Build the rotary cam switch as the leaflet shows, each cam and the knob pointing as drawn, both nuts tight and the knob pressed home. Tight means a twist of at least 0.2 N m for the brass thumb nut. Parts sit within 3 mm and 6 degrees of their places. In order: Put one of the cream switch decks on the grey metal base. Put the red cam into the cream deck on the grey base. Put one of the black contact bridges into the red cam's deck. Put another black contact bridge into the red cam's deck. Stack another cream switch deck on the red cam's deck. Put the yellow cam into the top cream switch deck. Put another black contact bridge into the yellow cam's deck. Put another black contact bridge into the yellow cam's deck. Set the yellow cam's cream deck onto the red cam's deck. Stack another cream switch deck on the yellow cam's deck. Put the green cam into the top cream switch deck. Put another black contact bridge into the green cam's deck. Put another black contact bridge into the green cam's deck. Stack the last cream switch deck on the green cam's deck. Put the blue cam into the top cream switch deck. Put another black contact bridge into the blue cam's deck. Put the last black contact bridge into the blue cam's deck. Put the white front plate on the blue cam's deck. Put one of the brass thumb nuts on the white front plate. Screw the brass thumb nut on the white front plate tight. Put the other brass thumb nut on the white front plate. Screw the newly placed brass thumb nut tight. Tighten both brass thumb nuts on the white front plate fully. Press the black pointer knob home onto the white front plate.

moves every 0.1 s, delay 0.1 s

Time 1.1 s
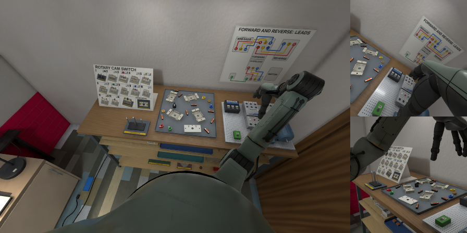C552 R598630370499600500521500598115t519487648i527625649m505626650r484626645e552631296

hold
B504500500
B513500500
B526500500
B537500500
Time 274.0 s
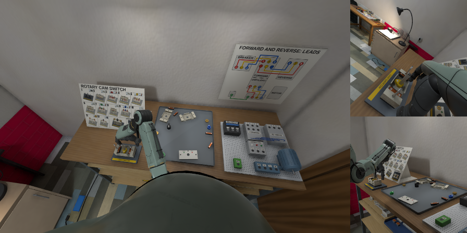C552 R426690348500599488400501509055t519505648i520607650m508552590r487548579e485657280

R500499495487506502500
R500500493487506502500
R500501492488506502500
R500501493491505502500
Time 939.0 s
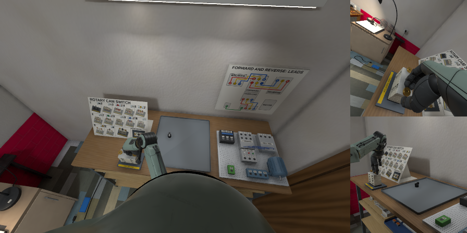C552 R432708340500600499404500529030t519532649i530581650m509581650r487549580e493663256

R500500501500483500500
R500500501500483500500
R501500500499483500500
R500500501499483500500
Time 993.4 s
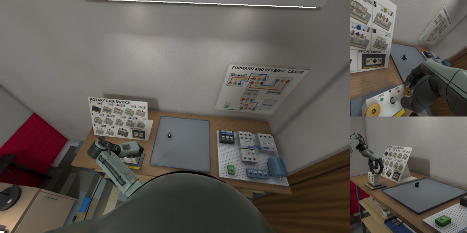C552 R432709340499600501588500548031t519531649i531581650m509581650r487548580e472659266

R500500499500488500500
R501500499500487500500
R500499499500487500500
R500500500500487500500
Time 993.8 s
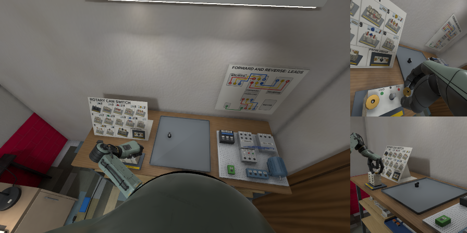C552 R432709340499600501577500564031t519531649i531581650m509581650r487548580e476660262

R500500500500486500500
R501499500500486500500
R501499500500486500500
R501500499500485500500
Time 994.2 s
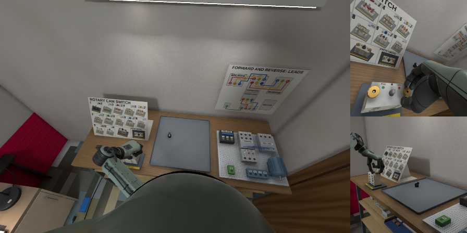C552 R432708340499600500561500579031t519531649i531581650m509581650r487548580e480662258

R500500499501485501500
R500500500501484501500
R500500500500484500500
R501500499500484500500
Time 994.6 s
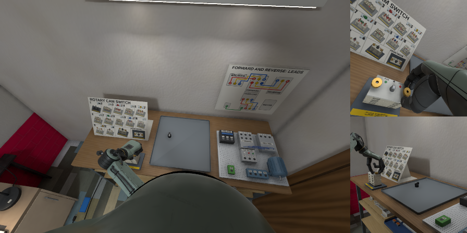C552 R432708340499600500541500591031t519531649i531581650m509581650r487548580e486663254

R501499500500484501500
R501500500500483501500
R501500500501483500500
R501500499501483500500
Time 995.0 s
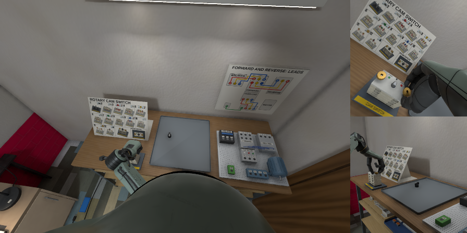C552 R432708340499600500516501599031t519531649i531581650m509581650r487548580e491664250

R500499499500483501500
R501500500500483500500
R500500500500483500500
R501501500500482501500
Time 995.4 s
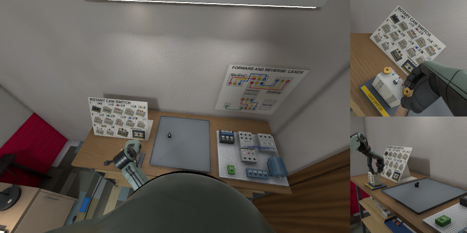C552 R432708340499600499486500599031t519531649i531581650m509581650r487548580e496664246

R501500500500482501500
R501500500500482500500
R500500500500482500500
R500500500500482500500
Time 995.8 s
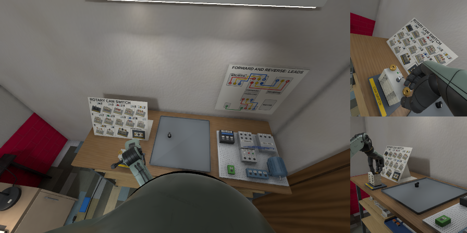C552 R432708340499600499458500591031t519531649i531581650m509581650r487548580e497664244

R501500500500482500500
R501500500500482501500
R501500500500482501500
R500500500500482500500
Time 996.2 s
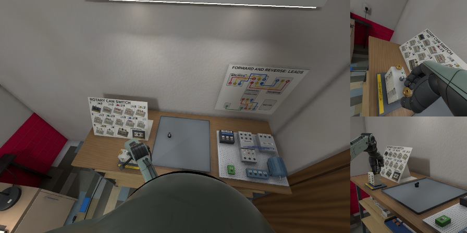C552 R432708340499600499437500578031t519531649i531581650m509581650r487548580e497664245

R500500500500482500500
R500500501500482500500
R501500501500482500500
R501500500499482500500
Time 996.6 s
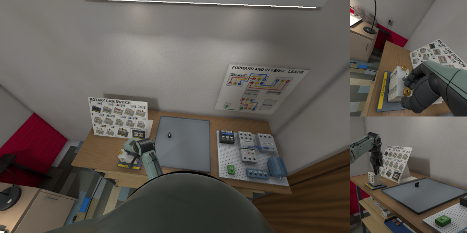C552 R432708340499600499418500557031t519531649i531581650m509581650r487548580e496664248

R501500500499482500500
R500500501500482500500
R500500501500483500500
R500501500499483500500
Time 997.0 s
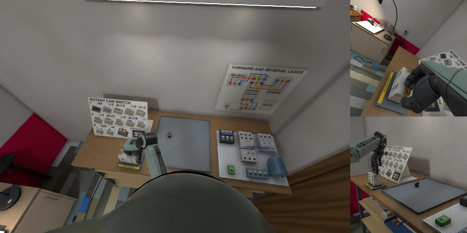C552 R432708340500600499404500529031t519531649i531581650m509581650r487548580e493664256

R500500500499483500500
R501500501500483500500
R501500501500483500500
R500500500500483500500
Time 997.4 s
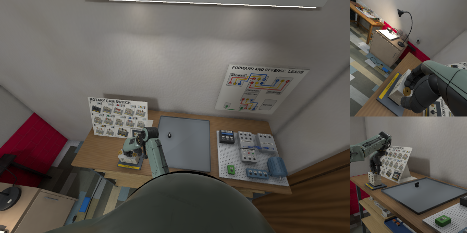C552 R432709340500600499400500506031t519531649i531581650m508581650r487548580e492663261

R499500500499483500500
R500501500499484499500m500501500
R500501500500484499500
R499501500500484499500
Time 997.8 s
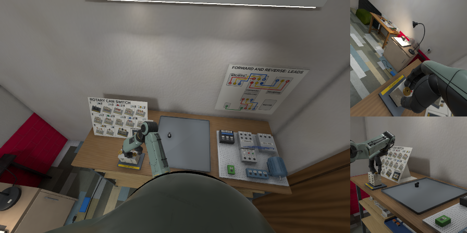C552 R432709340500600499402500481030t519531649i531581650m508580649r487548580e489661269

R499500501499485500500
R499500500499485500500m500502501
R500500500500485500500
R500500501500486500500m499500500
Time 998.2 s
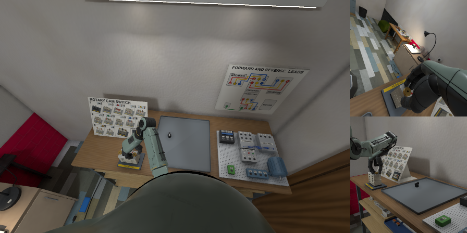C552 R432709340500600499409500458031t519531649i531581650m508581650r487548580e487659276

R500500500500487499500m500499500
R500500500500487499500
R500500500500487500500
R500500501500487500500
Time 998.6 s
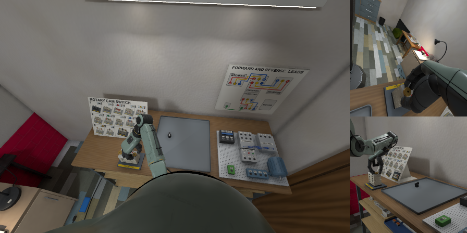C552 R432709340501600499420500440031t519531649i530581650m508581650r487548580e484656281

R500501500500488500500
R500501500500489500500
hold
R500501500500498499500
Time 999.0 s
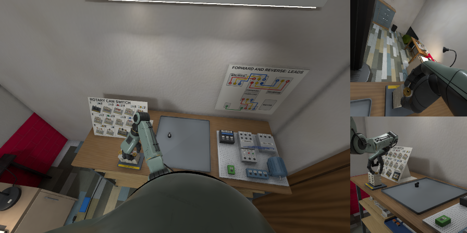C552 R432709340501600499432500427031t519531649i530581650m508580650r487548580e481654286

hold
R500500500500500500500
hold
hold
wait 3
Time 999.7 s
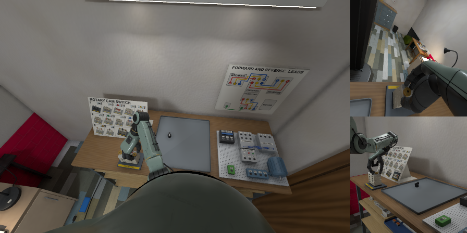C552 R432709340501600499432500426031t519531649i531581650m508580650r487548580e481654286

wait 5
Rm500499500
Rt500504499i500498499m500497499r500500499
Rt500501500i500499500m500498500r500500501
Rt500504500i500496500m500495500r500500501
Rt500506500i500493500
Rt500504500i500496500m500495500
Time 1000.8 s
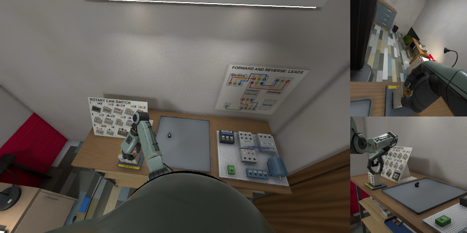C552 R432709340501600499432500426026t520533648i531579650m508578650r487548580e481654286

Rt500503500i500496500m500495500r500500499
Rt500499500i500501500m500499499
Rt500506498i500497499m500497498r500500498
Rt501508498i499496499m500497498r500500496
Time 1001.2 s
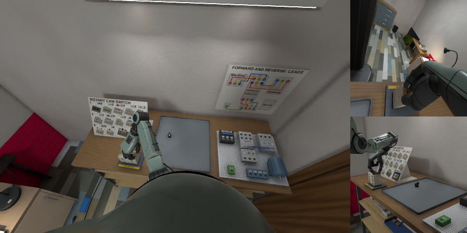C552 R432709340501600499432500426018t520537648i531574650m508573650r487548580e481654286

hold
Rr500500496
Rt501507498i500497499m500496499r500500497
Rt501508498i500497499r500500497
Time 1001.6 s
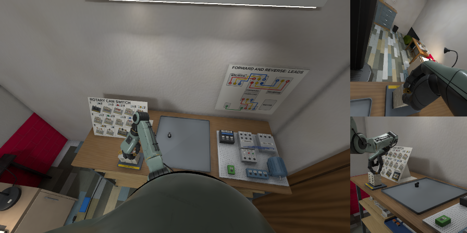C552 R432709340501600499432500426012t520541648i530572649m508571649r487549575e481654286

Rt501509498m499496499r500501497
Ri499496499m499495498r500501497
Rt501510497m499494498r500501497
Rt501511497m500494498r500501497
